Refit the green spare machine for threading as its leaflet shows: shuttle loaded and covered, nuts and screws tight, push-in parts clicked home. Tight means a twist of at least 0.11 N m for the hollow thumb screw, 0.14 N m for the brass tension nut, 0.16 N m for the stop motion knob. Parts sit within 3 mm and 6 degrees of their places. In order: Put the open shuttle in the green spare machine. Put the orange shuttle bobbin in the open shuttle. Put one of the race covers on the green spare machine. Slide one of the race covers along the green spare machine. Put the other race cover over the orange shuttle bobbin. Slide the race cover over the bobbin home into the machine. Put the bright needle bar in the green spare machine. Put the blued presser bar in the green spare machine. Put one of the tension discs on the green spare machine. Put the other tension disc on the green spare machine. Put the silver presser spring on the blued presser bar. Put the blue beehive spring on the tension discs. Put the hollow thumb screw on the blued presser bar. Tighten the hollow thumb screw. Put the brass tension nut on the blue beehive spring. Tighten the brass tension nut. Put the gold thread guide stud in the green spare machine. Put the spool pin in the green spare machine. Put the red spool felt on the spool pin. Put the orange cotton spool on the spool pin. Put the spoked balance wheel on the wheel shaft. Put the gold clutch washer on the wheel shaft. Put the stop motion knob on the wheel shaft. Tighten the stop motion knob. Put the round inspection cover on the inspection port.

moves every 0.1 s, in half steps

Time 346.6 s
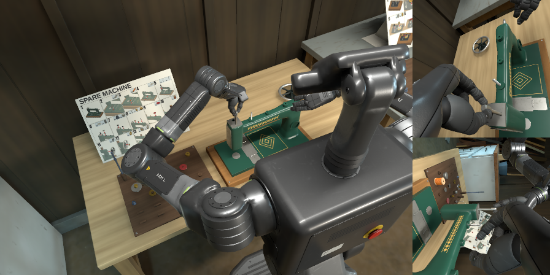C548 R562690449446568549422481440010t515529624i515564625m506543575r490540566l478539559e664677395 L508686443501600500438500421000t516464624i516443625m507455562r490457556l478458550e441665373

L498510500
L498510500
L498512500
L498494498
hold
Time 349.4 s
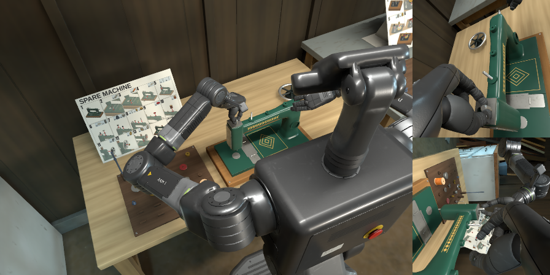C548 R562690449446568549422481440010t515529624i515564625m506543575r490540566l478539559e664677395 L508696443501600500438500421001t515465624i516443625m507455562r490457556l478458550e441671370

L498504500
L498504500
L498504500
hold
hold
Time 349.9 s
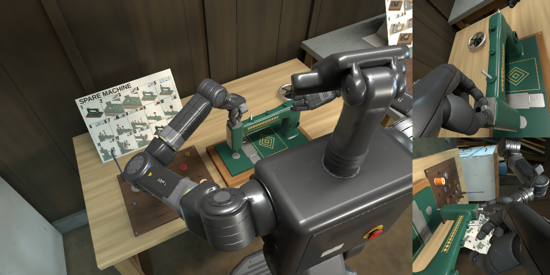C548 R562690449446568549422481440010t515529624i515564625m506543575r490540566l478539559e664677395 L508697443501600500438500421001t515465624i516444625m507455562r490457556l478458550e441671370

hold
Lt501494498i501506498
Lt500499500i500501500
Lt500501500i500499500
Lt500501500i500498500
Lt500502500i500498500
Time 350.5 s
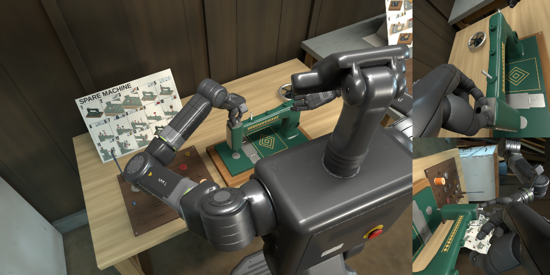C548 R562690449446568549422481440010t515529624i515564625m506543575r490540566l478539559e664677395 L508697443501600500438500421004t516467624i516442625m507455562r490457556l478458550e441671370

Lt500502500i500497500
L500498498t499506500i499493500m500500502r500501502l500501501
Lm500501507r500502506l501502505
Lt500503500m500501505r500501504l500502504
Lm499501507r500503504l501501506
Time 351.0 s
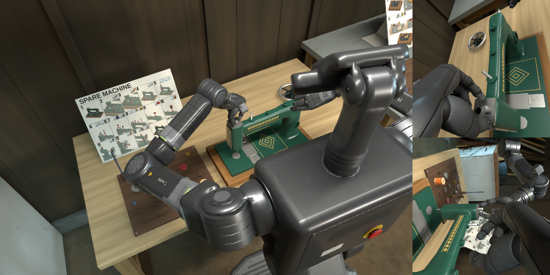C548 R562690449446568549422481440010t515529624i515564625m506543575r490540566l478539559e664677395 L509697444501600500438500421012t515473624i515435625m507456568r490459561l478460555e441671370

Lt500499500m499500505r500502504l500501504
Lm500500505l501501504
Lm500500502l500500502
Lm500500502r500499502
Ll500500501
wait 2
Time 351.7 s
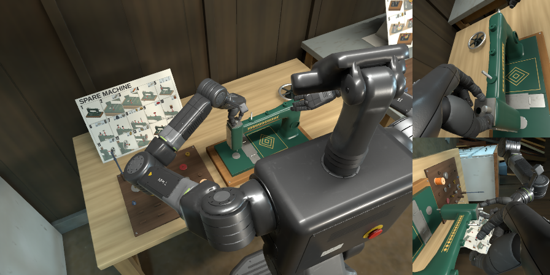C548 R562690449446568549422481440010t515529624i515564625m506543575r490540566l478539559e664677395 L509697444501600500438500421011t515472624i515434625m506456574r490460566l478461560e441671370

L498474496
L492452494
L463450490500496502500
L433468486500492502500
L417480483500490500500
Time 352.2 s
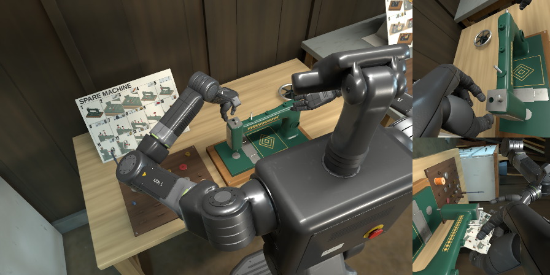C548 R562691449446568549422481440010t515529624i515564625m506543575r490540566l478539559e664677395 L500688442500600500441500419011t515472624i515434625m506456574r490460566l479461560e438667368

L413484483500490500500
L411494485500490500500
L405506485500490500500
L403514485500488500500
L401512485500488500500
